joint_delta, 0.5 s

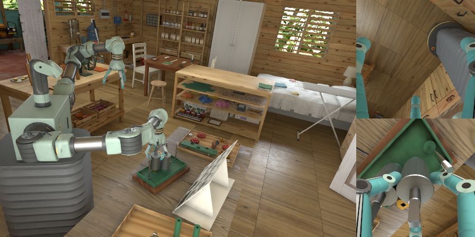R joints 97 9 -95 76 -117 106 63, 550 -3 153, 0 0 -100, -86 52 0, 49, tips 0 -33 146, 28 17 146, -27 16 146. L joints -1 122 27 100 -102 134 -90, 329 440 413, 0 0 -100, 44 -90 0, 142, tips 0 82 147, 71 -41 147, -71 -41 147. Torso joints 428. Base. Camera 400 -1075 910, 21 88 -43, 98 -18 10

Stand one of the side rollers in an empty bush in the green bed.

R493502498504496494505485t500531486i462477475m538479476 L501500500501500500500500 B500500500
